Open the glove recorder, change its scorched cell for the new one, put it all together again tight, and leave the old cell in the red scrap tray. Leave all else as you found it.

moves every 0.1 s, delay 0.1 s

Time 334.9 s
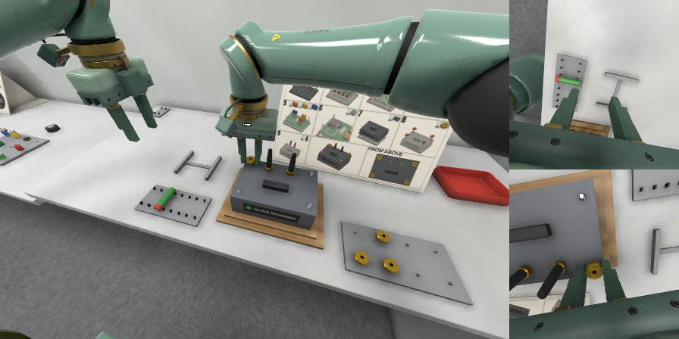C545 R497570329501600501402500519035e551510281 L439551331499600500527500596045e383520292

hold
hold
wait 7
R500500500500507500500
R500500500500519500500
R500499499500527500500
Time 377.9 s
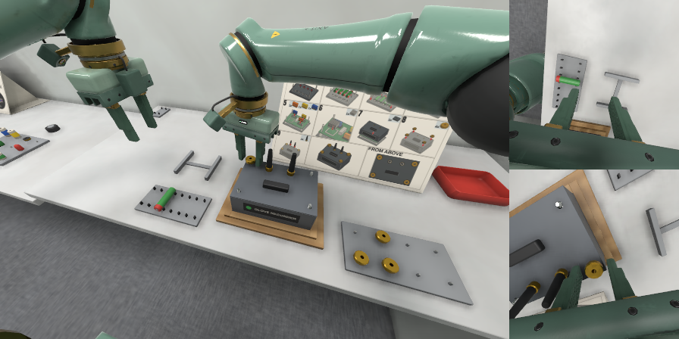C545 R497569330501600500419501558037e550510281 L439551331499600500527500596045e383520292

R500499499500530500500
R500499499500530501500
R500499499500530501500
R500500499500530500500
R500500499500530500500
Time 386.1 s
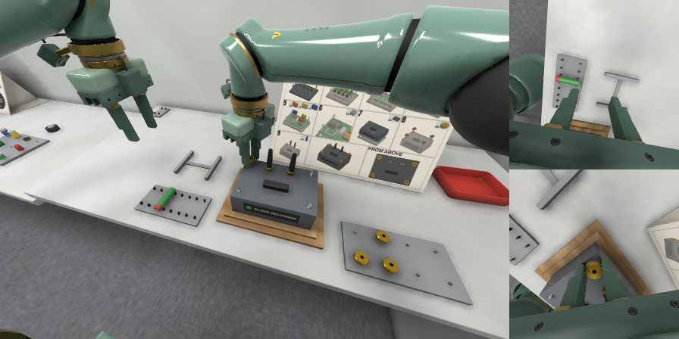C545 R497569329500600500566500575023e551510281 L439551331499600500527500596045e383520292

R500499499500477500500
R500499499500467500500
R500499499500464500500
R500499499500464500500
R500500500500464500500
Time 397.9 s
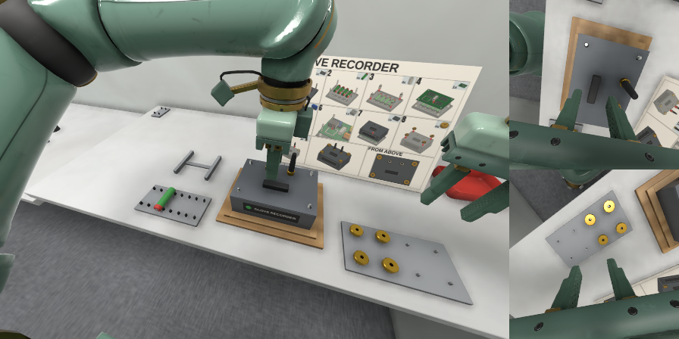C545 R572555287500600501419500558038e620501233 L510560309499600500527501596037e438509313

L502510498
hold
hold
hold
L500502500500500500497
L500505500500500500494e500508503
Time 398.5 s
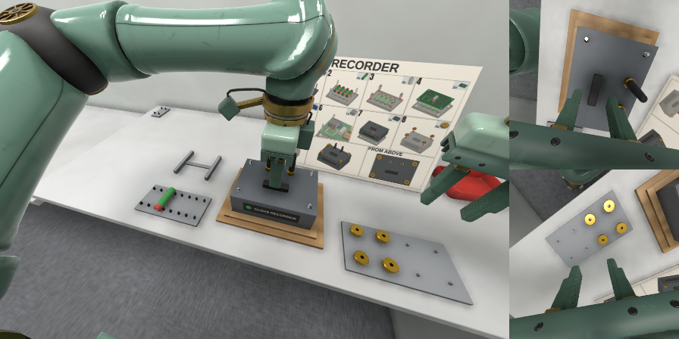C545 R572555287501600501419500558038e620501233 L511563309499600500527500596035e439511314

Re499497499 L500509500
L499511500
L499512499
L500513499
L500510501
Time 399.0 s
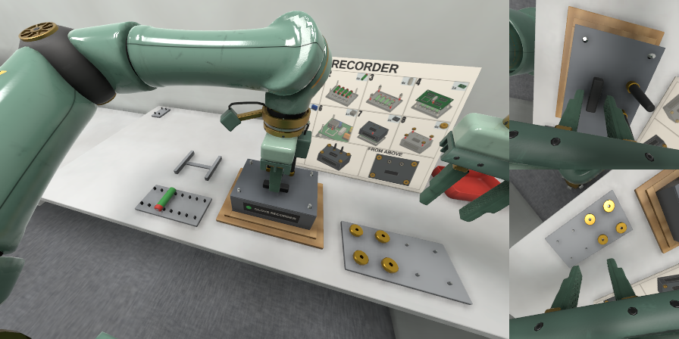C545 R572555287501600501419500558038e620501233 L510568309499600500527501596031e439515316

L500506500
hold
hold
hold
L499500499500500500469
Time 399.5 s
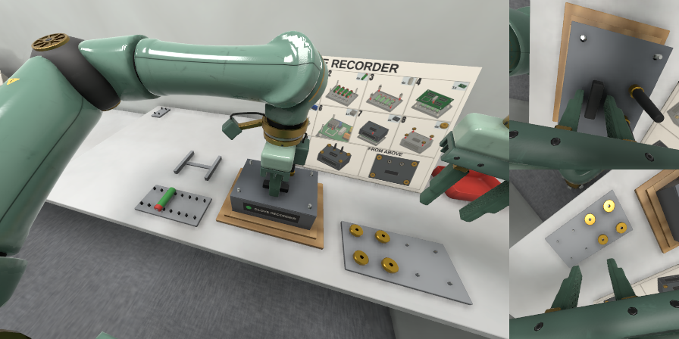C545 R572555287501600501419500558038e620501232 L511571309499600500527501596031e439517316

hold
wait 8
L500498500
L500496500
L500494500
L500493499
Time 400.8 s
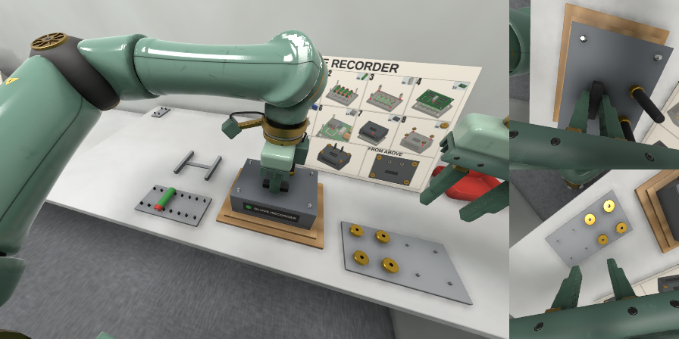C545 R572555287501600501419500558038e620501232 L510571309499600499527501596015e439517316

L500493499
L500493499
L500493500
L500493500
L500493499
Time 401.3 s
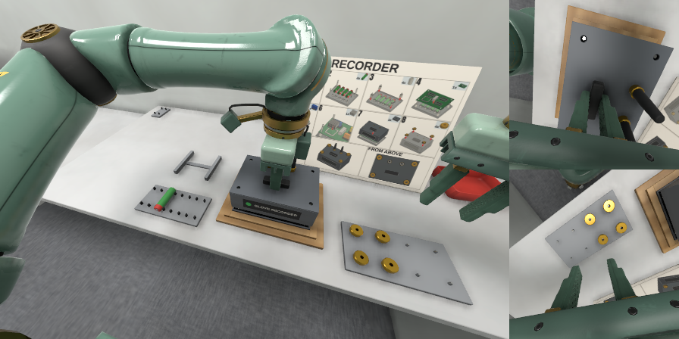C545 R572555287501600501419500558038e620501232 L511568309499600499527501596015e439515315

L500493499
L500493499
L500493499
L500493500
L500493500
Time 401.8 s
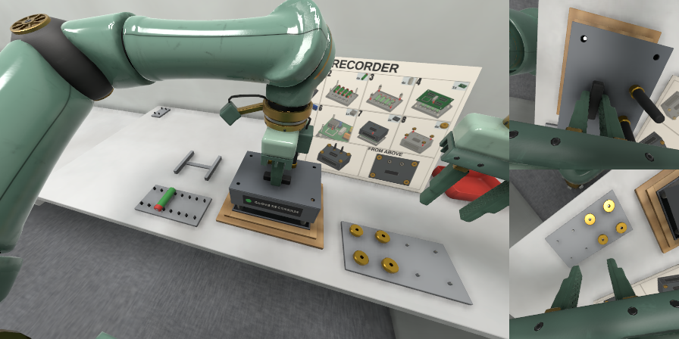C545 R572555287501600501419500558038e620501232 L511564309499600500527501596015e439512315

L499493499
L499493499
L500493500
L500493500
L500494499
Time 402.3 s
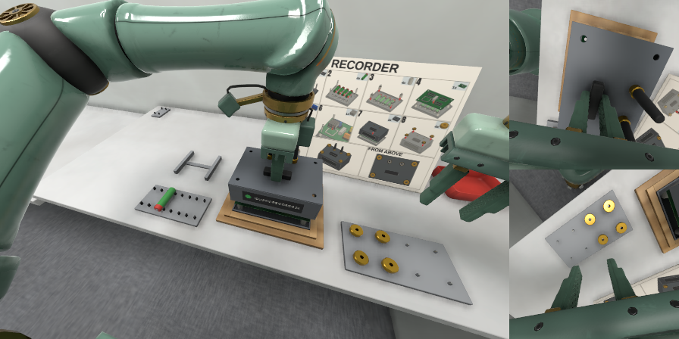C545 R572555287501600501419500558038e620501232 L511561309499600500527501596015e439511314

L500494499
L500493499
L499493499
L499493499
L500493500
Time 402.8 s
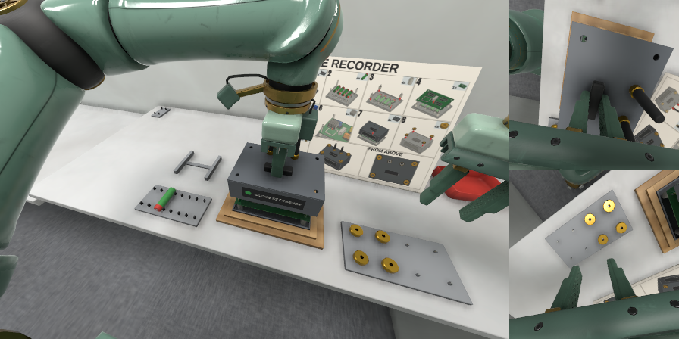C545 R572555287501600501419500558038e620501232 L510558309499600500527501596015e439508313

L500493500
L500493499
L500493499
L500494499
L500494500
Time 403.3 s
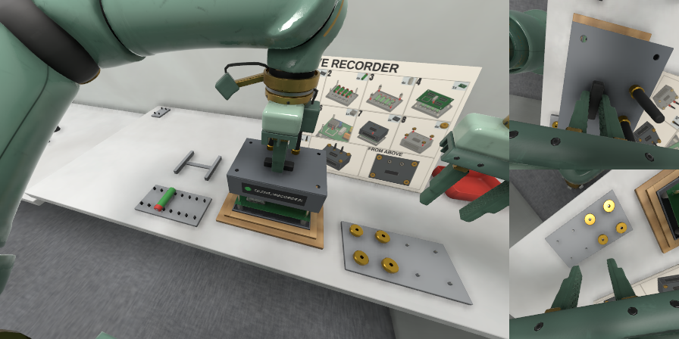C545 R572555287501600501419500558038e620501232 L511555309499600499527501596015e439506312

L500493500
L500493499
L500493499
L499493499
L499493499
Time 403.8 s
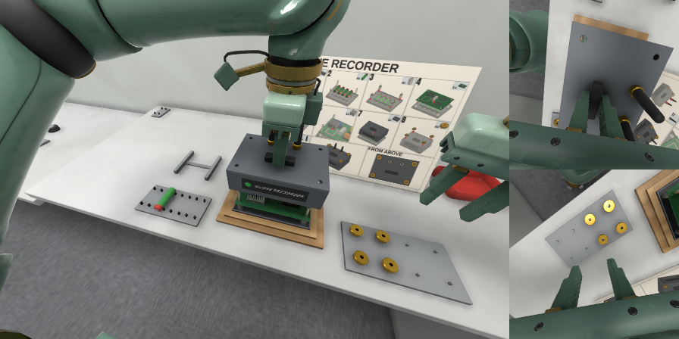C545 R572555287501600501419500558038e620501232 L511552309499600500527501596015e439504311

L500493499
L500494499
L500494500
L500495500
hold
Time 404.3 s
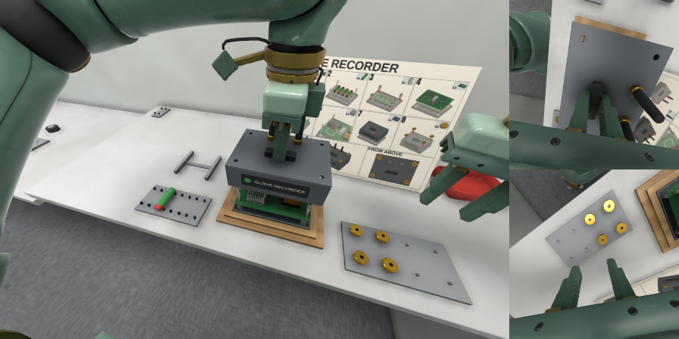C545 R572555287501600501419500558038e620501232 L511549309499600500527501596015e439503311

hold
L494499501
L486499503
L476499506
L467499508
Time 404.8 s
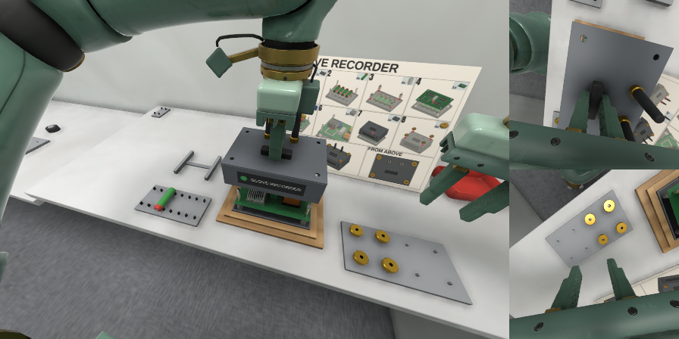C545 R572555287500600501419500558038e620501232 L506549311499600500527501596015e433503311

L463499509
L462500510
L461500510
L461499510
L462499510
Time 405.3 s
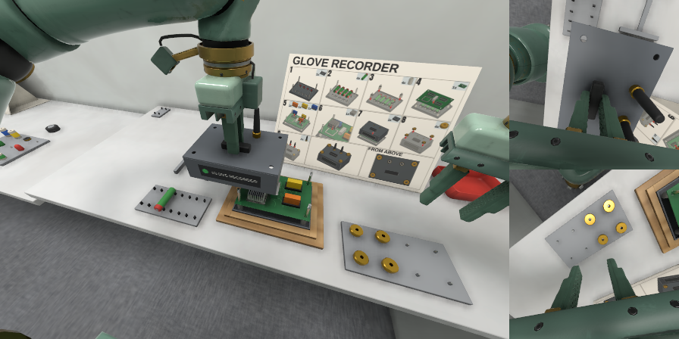C545 R572555287500600501419500558038e620501232 L486549316499600500527501596015e413507308

L462500510e467513491
L462501510
L462501511
L462500510
L462499510
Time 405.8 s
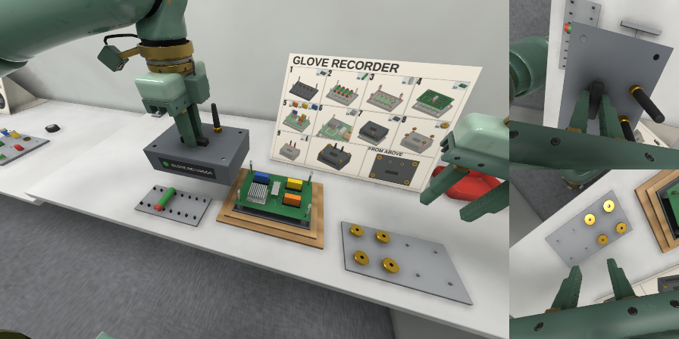C545 R572555287500600501419500558038e620501232 L467550322499600500527501596015e400512303

L462499510
L462500510
L462500511
L462499511
L461499510
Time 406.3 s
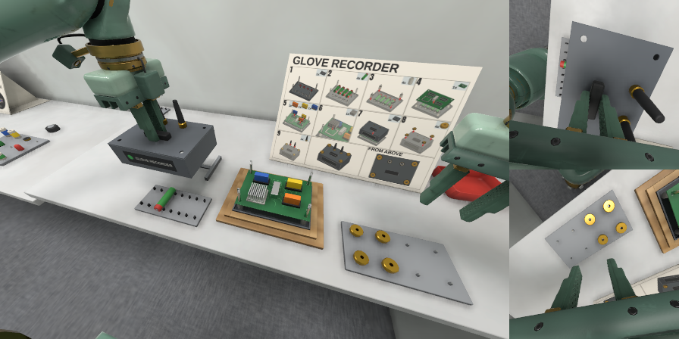C545 R572555287500600501419500558038e620501232 L446550327499600499527501596015e386518294

L461499510e483507483
L462500511e486504484
L462501511e487504484
L463504510e488507486
L464507510
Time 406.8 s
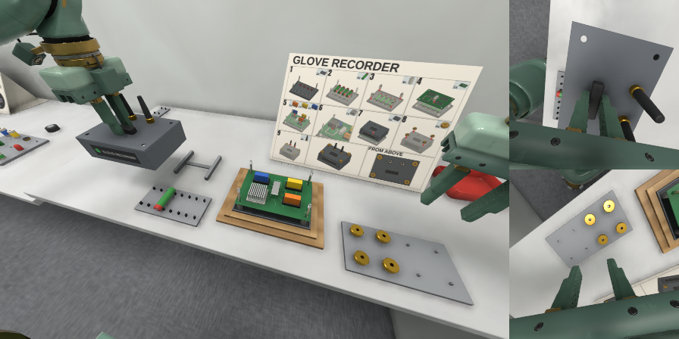C545 R572555287501600500419500558038e620501232 L423551334499600499527501596015e376522284

L465511510501500500500
L467516510
L471520509
L476523506
L485527504
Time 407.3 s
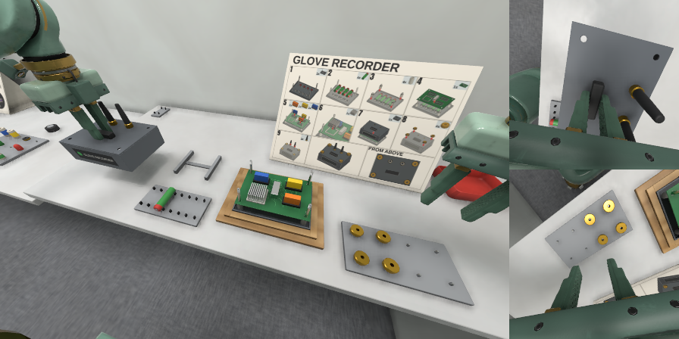C545 R572555286501600501419500558038e620501232 L405560339500600500527500596015e372529279

L494530502
L498524500
L500514498
L500506498
hold
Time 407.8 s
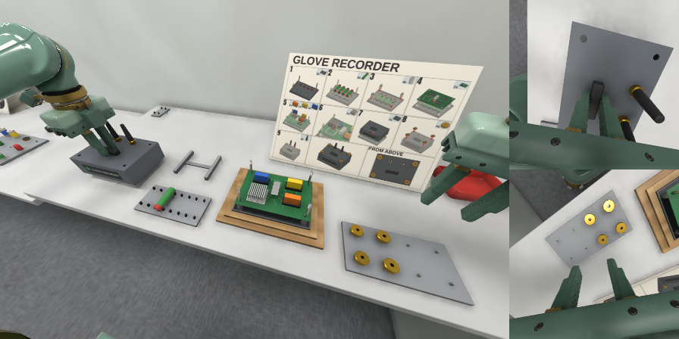C545 R572555286501600501419500558038e620501232 L402572340499600500527500596015e370533277

hold
L501498500
hold
L500499499
L500501499
L500502499
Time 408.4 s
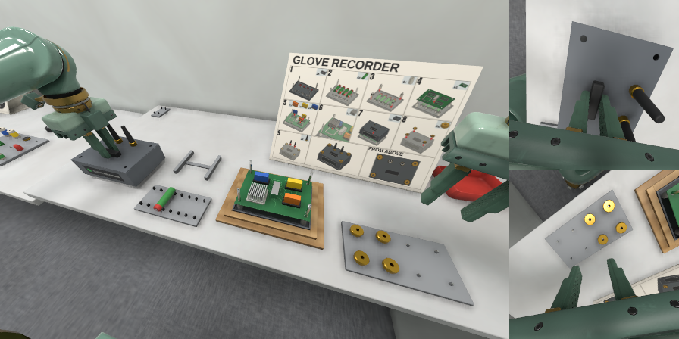C545 R572555286501600501419500558038e620501232 L402573340499600500527500596015e370533277

L500502499
L500503499
L500503499
L500503500
L500502500
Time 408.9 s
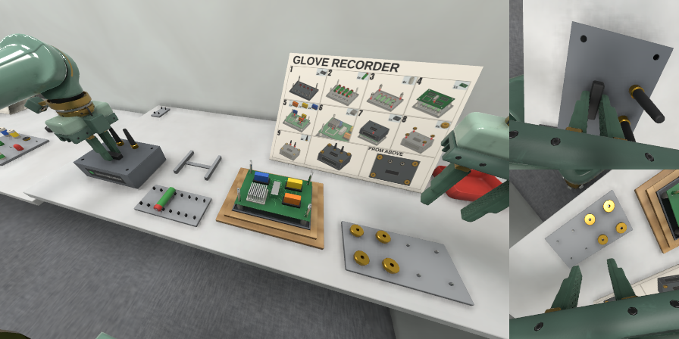C545 R572555286501600501419500558038e620501232 L402575340499600500527500596015e370533276

L500502499
L500502499
L499503499
L500499499
hold
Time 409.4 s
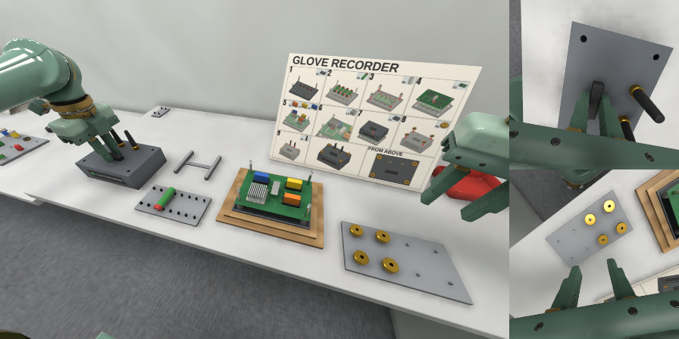C545 R572555287501600501419500558038e620501232 L402576340499600500527500596015e370534277

hold
hold
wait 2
L500499500500500500517
hold
hold
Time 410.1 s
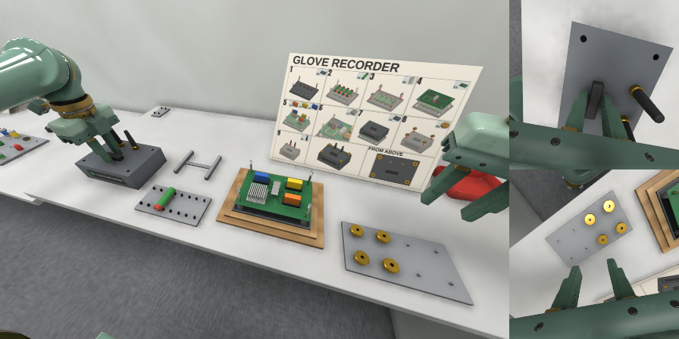C545 R572555286501600501419500558038e620501232 L402576340499600500527500596032e370534276

hold
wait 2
L499492500
L500483500
L502473499
L505468498
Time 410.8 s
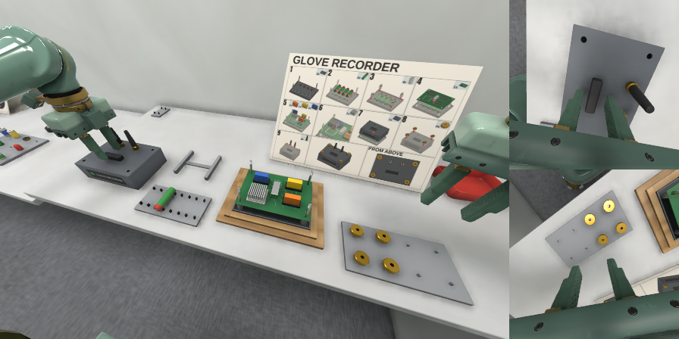C545 R572555286501600501419500558038e620501232 L402571340499600500527500596032e370533277

L515475495
L526485492
L533491490
L536493489
L537494489
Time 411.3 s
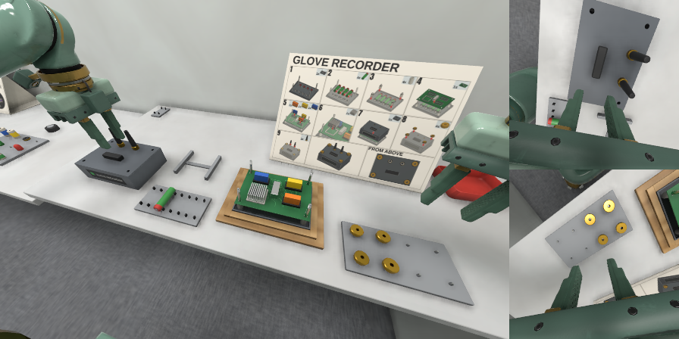C545 R572555286501600501419500558038e620501232 L415561336499600500527500596032e373529281

L538495489500500500505
L538497490
L537499491
L537500491
L538501490e516488514
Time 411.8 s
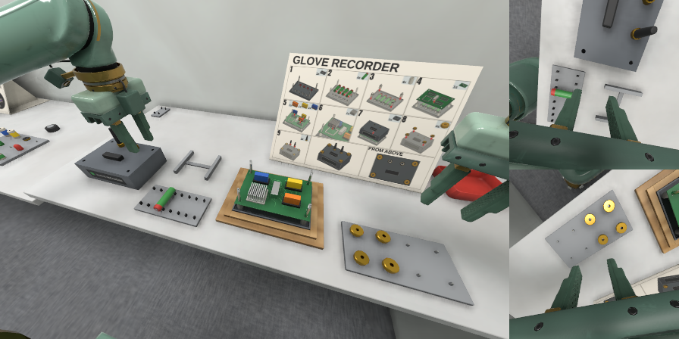C545 R572555286501600501419500558038e620501232 L435559331498600500527500596037e379524289

L538501490
L538500490500500499503
L538501491
L538500491500500499504
L538499491
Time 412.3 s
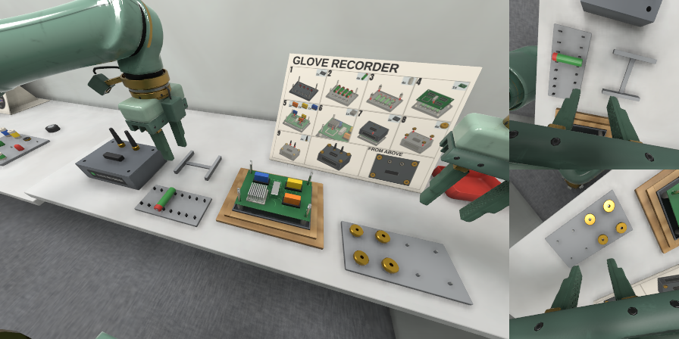C545 R572555287501600501419500558038e620501232 L457560326498600500527500596043e390518298

L538500491
L538501492
L537500492500500499505
L537500491
L538500490
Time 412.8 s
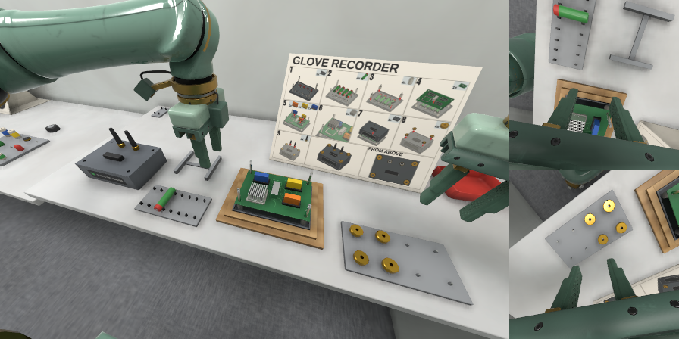C545 R572555287501600501419500558038e620501232 L480561321499600500527500596048e409513308

L539500490
L539500491500500500504
L538500491
L537500491
L536501491
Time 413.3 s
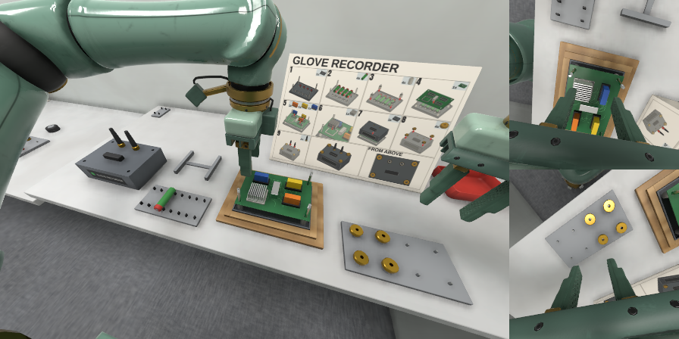C545 R572555287501600501419500558038e620501232 L499561316498600500527501596052e426509312

L533505492
L522515495
L511525498500500499505
L503524499
L500518499
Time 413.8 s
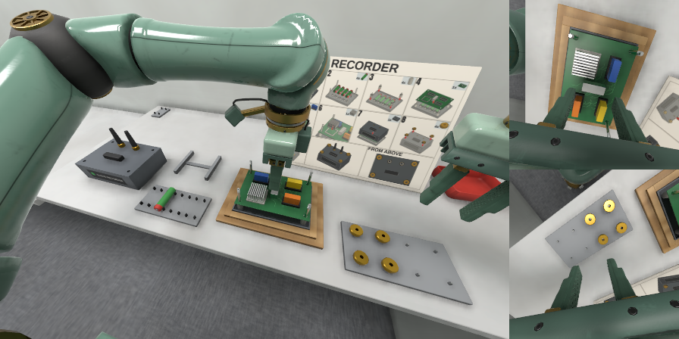C545 R572555287501600501419500558038e620501232 L512570313499600500527501596057e440514315

L499509500500500499497
hold
hold
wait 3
L500501499
L500504499501500500503
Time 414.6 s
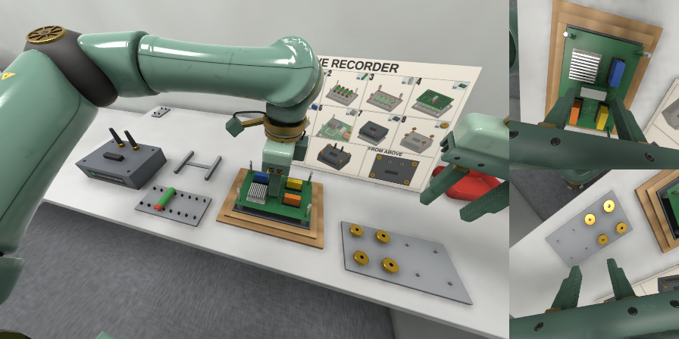C545 R572555287501600501419500558038e620501232 L511573314499600500527501596054e439516316

L500507499
L500509499500500500494
L500511499
L500511499
L500508499
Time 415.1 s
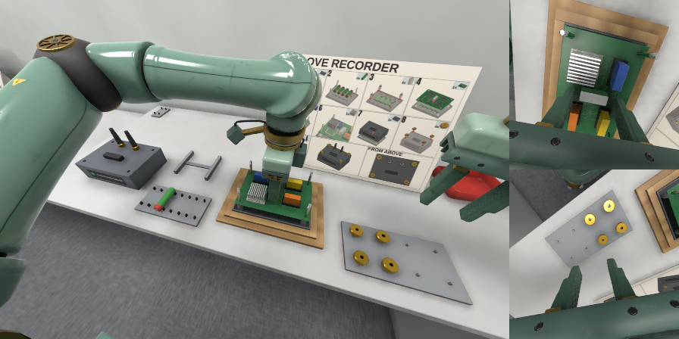C545 R572555287501600501419500558038e620501232 L512577313499600500527500596057e440518316

L500504499
hold
L499500499
hold
hold
hold
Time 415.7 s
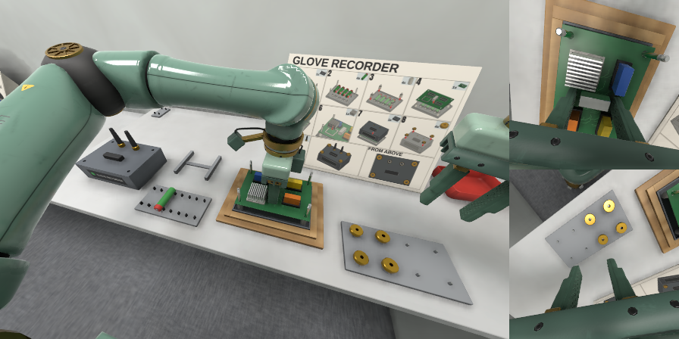C545 R572555287501600501419500558038e620501232 L511580313499600500527500596051e439520317

hold
L500500500500500500460
L500500500500500500460
L500499499500500500461
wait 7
L500498500
L500496500
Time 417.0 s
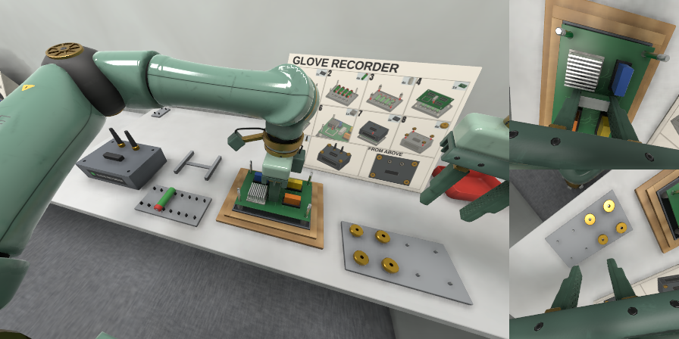C545 R572555287501600501419500558038e620501232 L512580313499600500527500596039e439520317

L500494499
L500494499
L500494500
L500493500
L500493499
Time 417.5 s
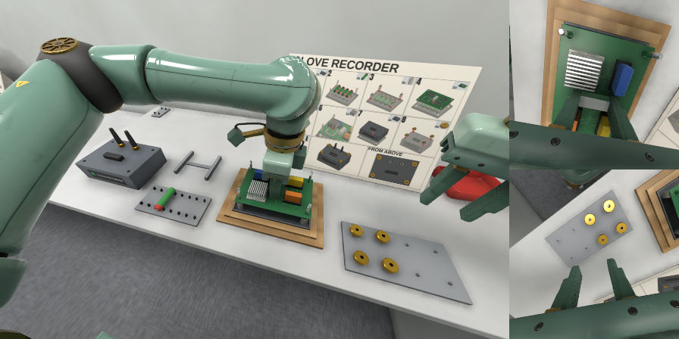C545 R572555287501600501419500558038e620501232 L512577313499600500527500596039e440518316

L500493499
L500493499
L499493499
L499493500
L500493500
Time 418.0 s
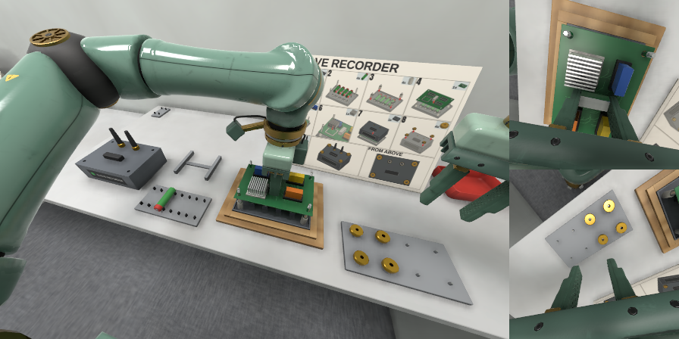C545 R572555287501600501419500558038e620501232 L512574313499600500527500596039e439516316

L500494499
L500494499
L500493499
L500493499
L499494499
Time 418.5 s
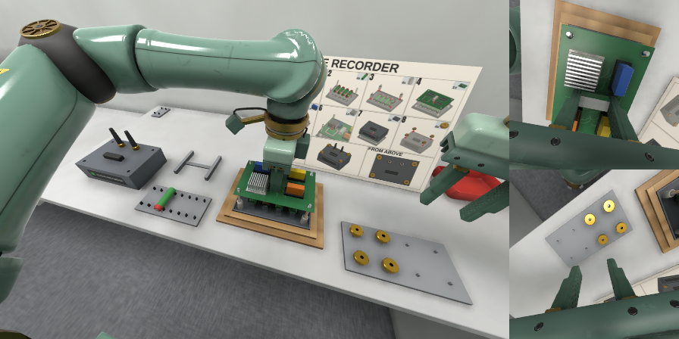C545 R572555287501600501419500558038e620501232 L512570313499600500527500596039e439514315

L499494500
L500493500
L500493499
L500493499
L500493499
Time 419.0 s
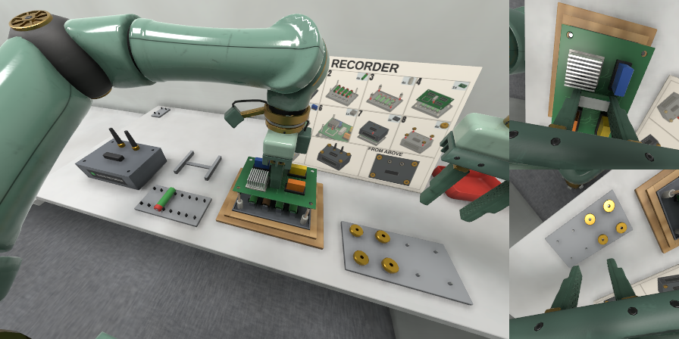C545 R572555287501600501419500558038e620501232 L512567313499600500527500596039e439512314

L500493500
L500493500
L500494499
L499496499
hold
